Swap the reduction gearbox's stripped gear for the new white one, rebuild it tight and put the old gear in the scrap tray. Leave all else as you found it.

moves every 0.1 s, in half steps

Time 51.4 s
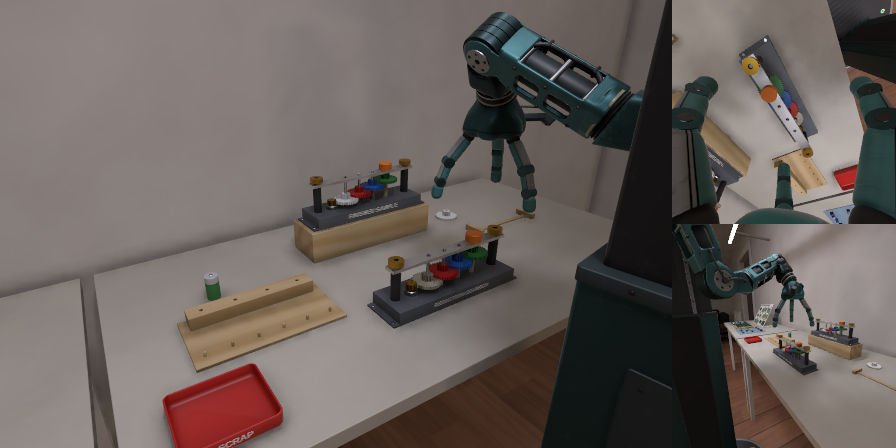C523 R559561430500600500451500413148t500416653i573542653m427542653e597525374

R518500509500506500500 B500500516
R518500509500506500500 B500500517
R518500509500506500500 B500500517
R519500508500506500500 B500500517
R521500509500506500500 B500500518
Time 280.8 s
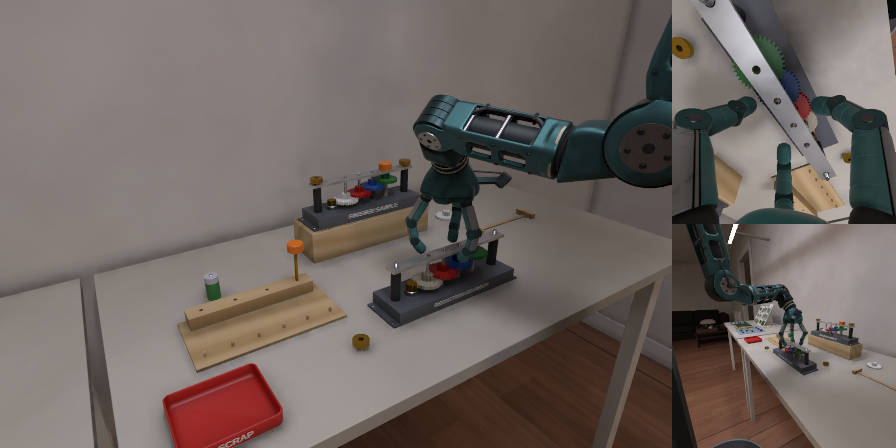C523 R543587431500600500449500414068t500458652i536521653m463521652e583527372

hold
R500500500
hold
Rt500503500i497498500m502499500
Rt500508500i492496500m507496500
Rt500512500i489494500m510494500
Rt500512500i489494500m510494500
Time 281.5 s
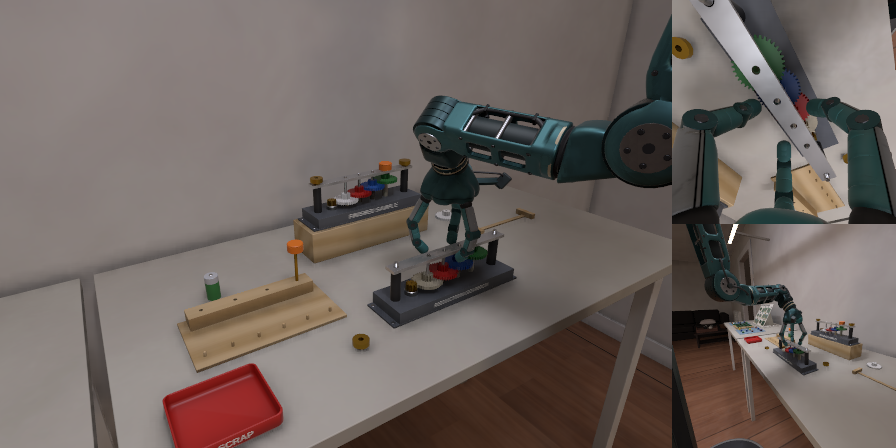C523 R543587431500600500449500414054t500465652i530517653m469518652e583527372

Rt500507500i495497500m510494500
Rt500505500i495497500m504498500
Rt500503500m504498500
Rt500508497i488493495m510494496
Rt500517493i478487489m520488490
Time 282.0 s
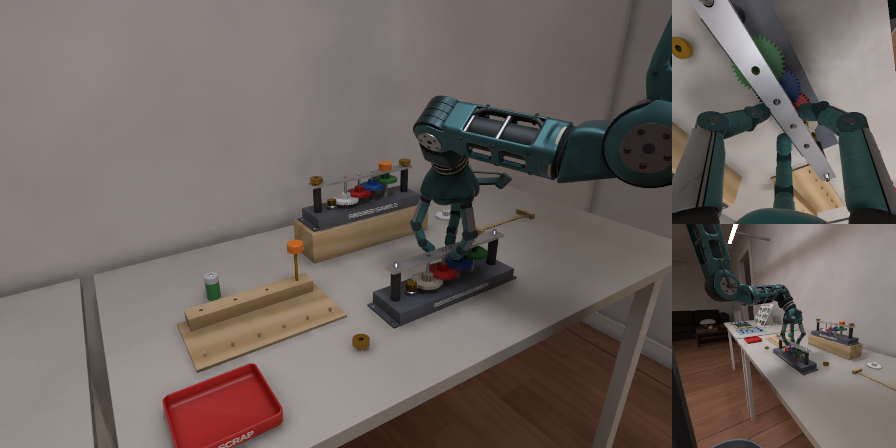C523 R543587431500600500449500414033t500475652i522513653m479512652e583527372

Rt500514494i481489490m516491491
Rt500508497i483490492m511494495
Rt500503499i486492494m506497498
Rt500501500i489494495m502499499
Rt500499500i491495496m501500500
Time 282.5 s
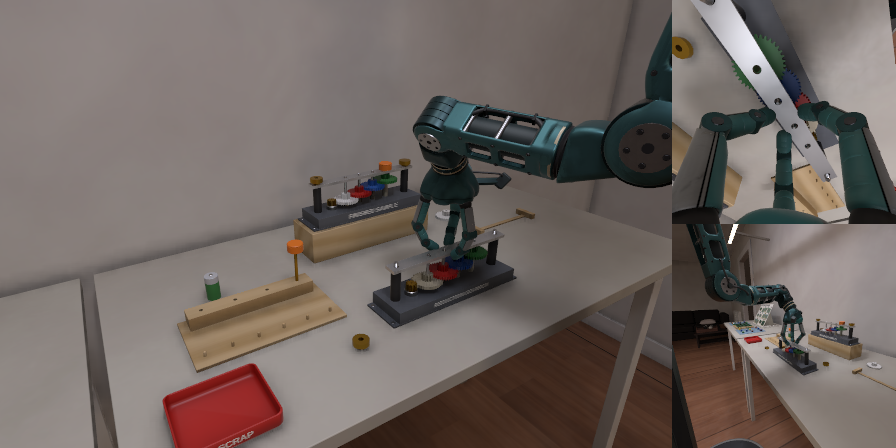C523 R543587431500600500449500414026t500481650i522513653m484509650e583527372

Rt500498500i493496497m499500500
Rt500497501i495497498m498501501
R500496500t500498501i494497498
R500494500t500502499i490494496m503498499
R500494500t500505498i488493495m506496497
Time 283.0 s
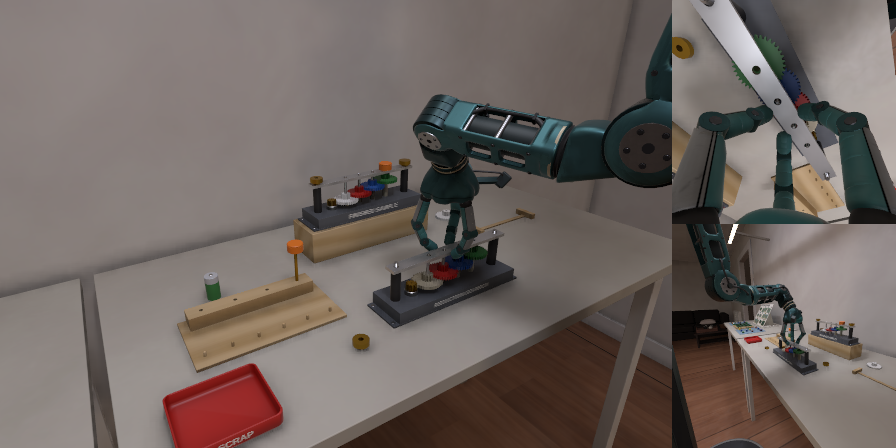C523 R543587431500600500449500414030t500477651i522513653m481511651e583527372

R500496500
R500496500
R500496500
R500496500t500503499i489494495m504498498
hold
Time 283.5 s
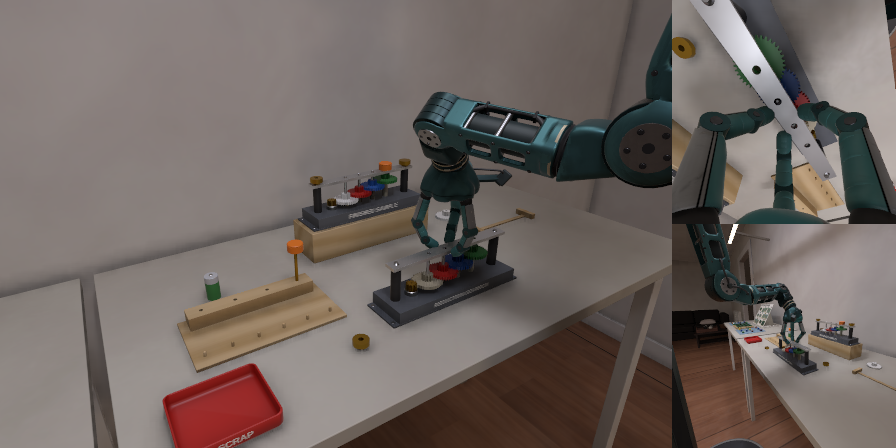C523 R543586431500600500449500414028t500479650i522513653m482510650e583527372

Ri490494496
hold
R500498500
R500494500
R500492500500498500500
R500492500
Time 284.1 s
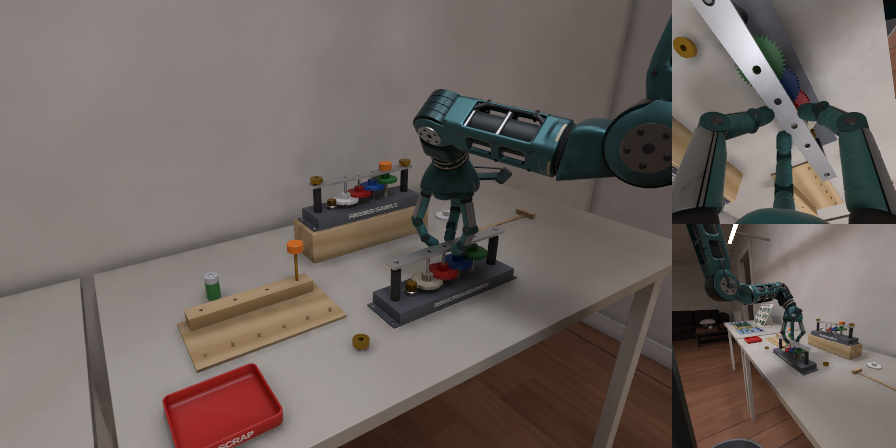C523 R543585431500600500449500414028t500479651i522513653m482510650e583527372

R500494500
R500494500t500502500m503498499
R500490500
R500486500i491495496
R500484500t500501500i492496497m501499500
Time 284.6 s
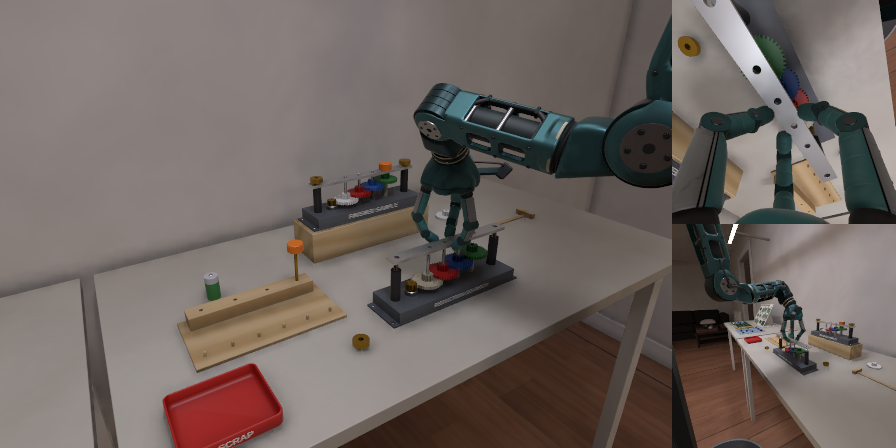C523 R543583431500600500450500414029t500479651i522513653m482510650e583527372

R500484500t500499500i494497498m500500501
R500482500i495497498m499501501
R500482500t500498500i496498498m498501500
R500486500m498501500
Ri497498499m498501500
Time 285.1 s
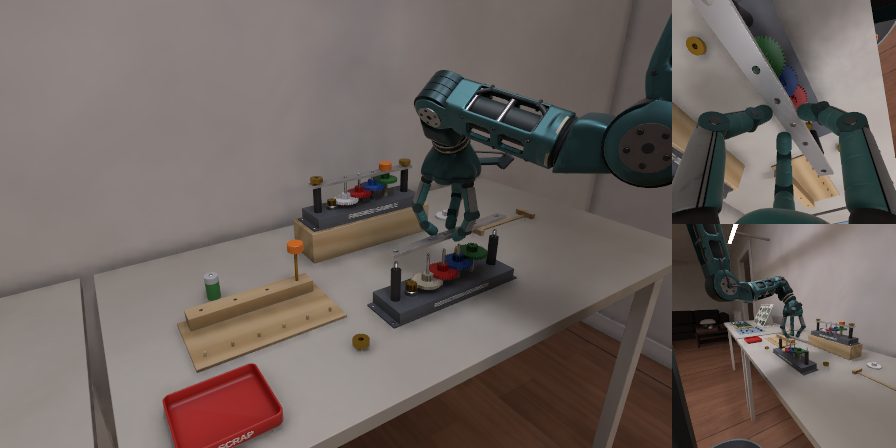C523 R543578431500600500450500414031t500476652i521512652m480512651e583527372

R500500500t500499501i501500501m499501501
hold
hold
hold
hold
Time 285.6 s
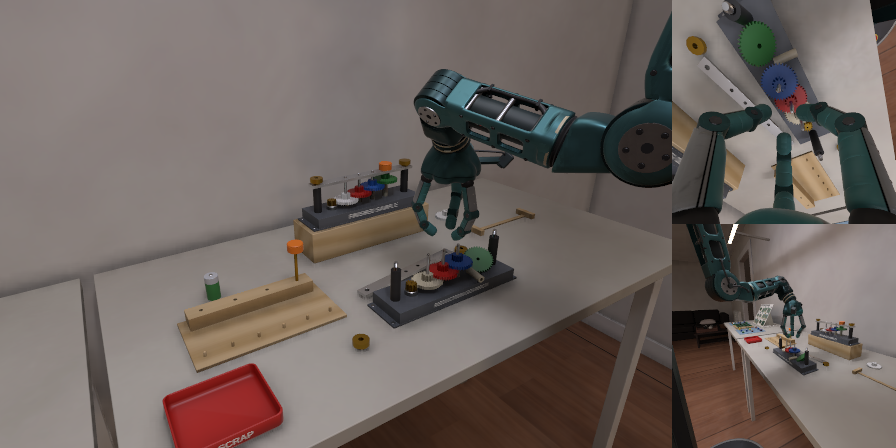C523 R543578431500600500450500414033t500475652i521512653m479512652e583527372

hold
hold
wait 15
R519498506t500496500i503502500m497502500
R538498512t500497500m498501500
R548498514t500494500i506503500m495503500
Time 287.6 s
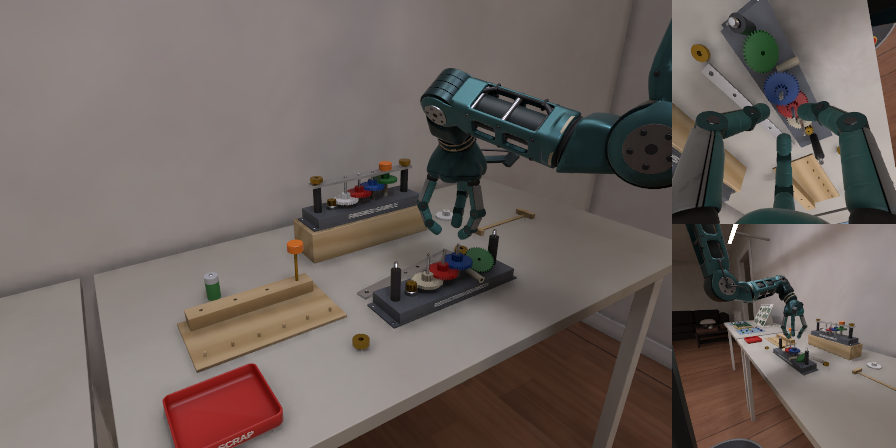C523 R547578432500600500450500414037t500473653i523513653m477513652e585527371

R549498512t500498500i502501500m498501500
R547496513t500494500i506503500m494504500
R545498512500500500500t500498500i502501500m498501500
R545498512t500493500i506504500m494504500
R543496512t500494500i505503500m495503500
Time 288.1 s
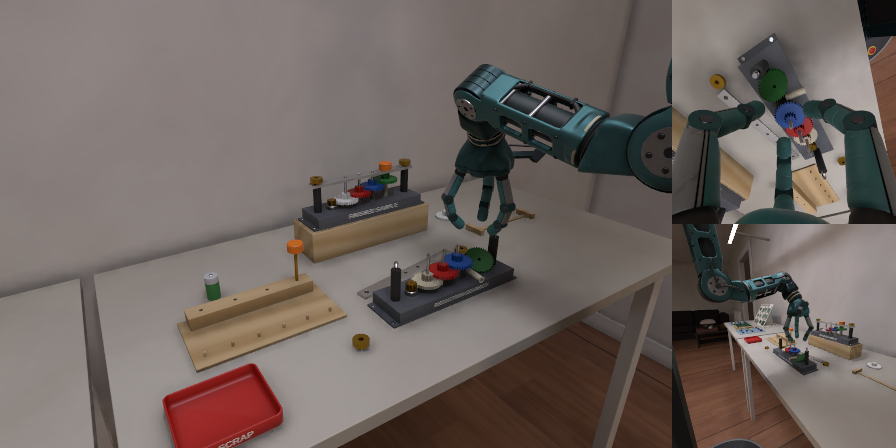C523 R560577436500600500450500414050t500466653i529517653m471516652e589528368

R525498507
R510500502
hold
hold
R483502495t500503500i497498500m502499500
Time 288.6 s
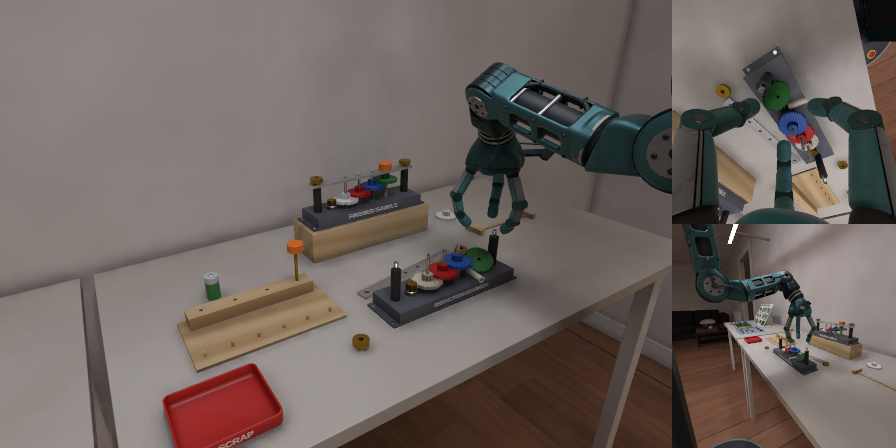C523 R563577437500600500450500414060t500461653i533519653m467519652e590528367

R469506491t500506499i493496498m507496499
R463508489t500521493i474485489m525486490
R462510488t500504500i497498500m503499500
R463510489t500501501i500500502m500500502
R466508488t500498504i505503505m496502505
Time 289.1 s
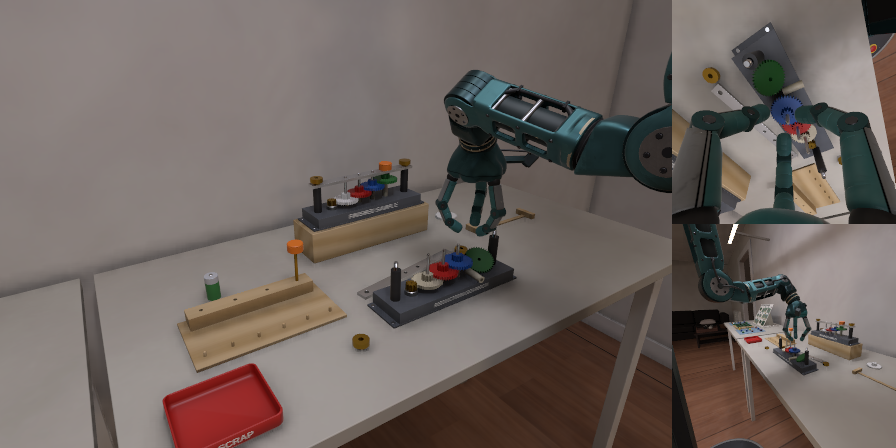C523 R555579434500600500450500414032t500473650i520511649m480512650e588528369

R477510492
R488512497t500504500i498499500
R492514499t500508497i489494496m511494496
R493516497t500502500i499499500m501499500
R496518498
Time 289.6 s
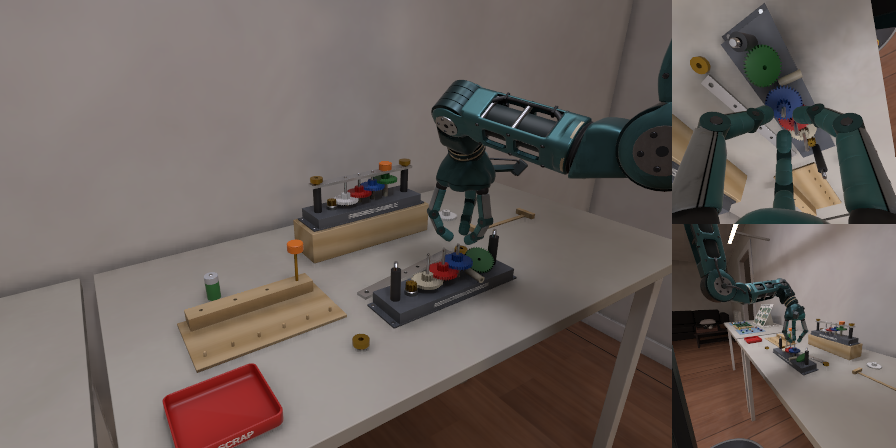C523 R550583433500600500450500414024t500478651i517510651m483510651e586527370

R498518499
R500518500
R500520500
R500520500
R500518500
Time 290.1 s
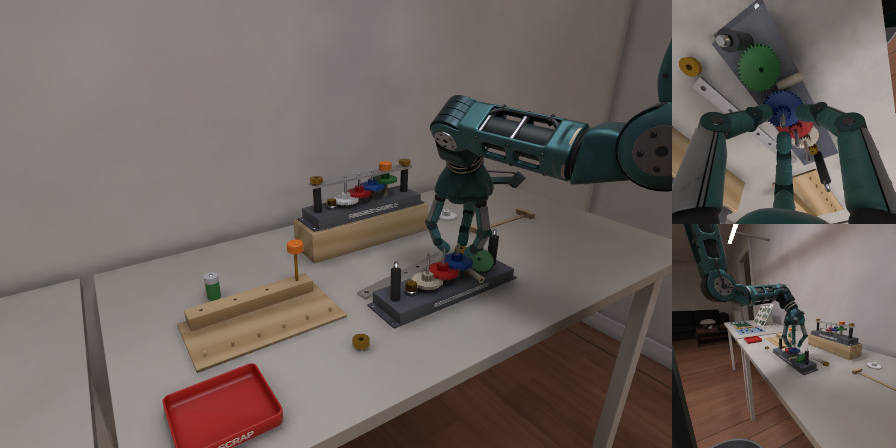C523 R550588432500600500450500414031t500476653i521512652m479512653e586527370

R500514500
R500510500
R499506502
R500506500
R500508500
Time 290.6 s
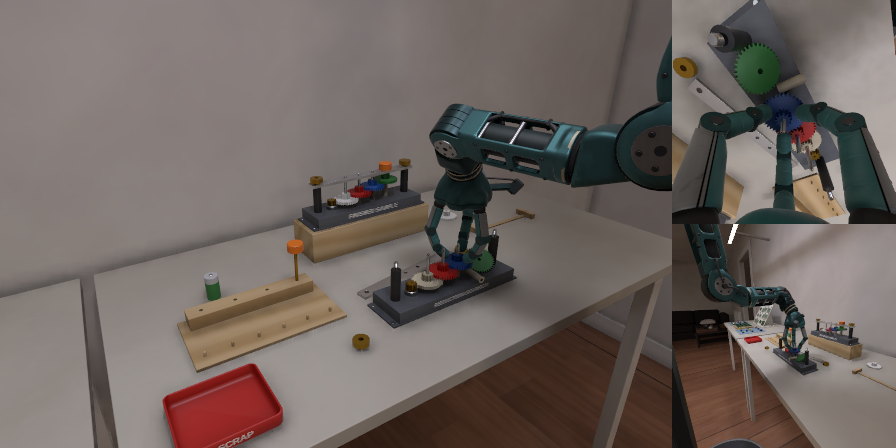C523 R549591433500600500450500414031t500476653i521512652m479512653e586527370

R500508500
hold
hold
hold
R502500501
Rt500503500i498499500m503498500
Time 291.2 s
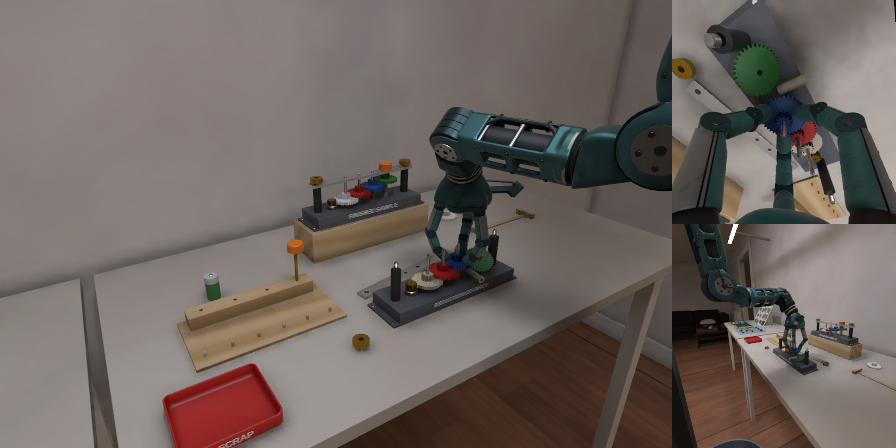C523 R550592433500600500450500414031t500476653i521512652m479512653e586527370

Rt500506500i496498500m505497500
hold
Rt500506500i496498500m505497500
Rt500506500i496498500m505497500
R499500502t500506500i496498500m505497500
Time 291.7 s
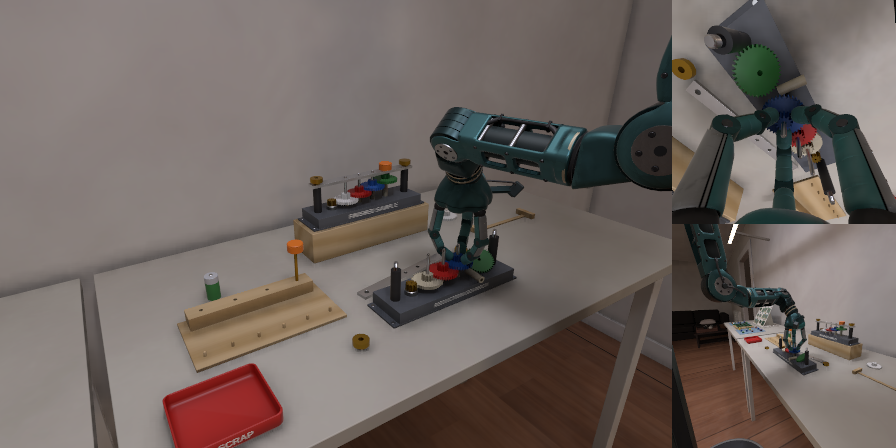C523 R550592433500600500450500414016t500485653i515509653m486508653e586527370

Rt500506500i496497500m505497500
Rt500500499i496497500m501499499
Rt500505498i496498498m506497497
Rt500511494i489494493m514492492
R500502500t500517492i483490489m520488488
